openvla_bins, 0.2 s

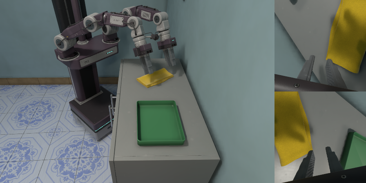R 62 -108 985, 29 93 22, 50 5 -86, 30. L 202 -163 1066, 27 93 24, -50 -8 86, 30. Camera 1421, 0 -78 -62

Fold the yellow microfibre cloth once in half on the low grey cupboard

122 109 124 128 128 128 162 122 109 124 127 128 128 162
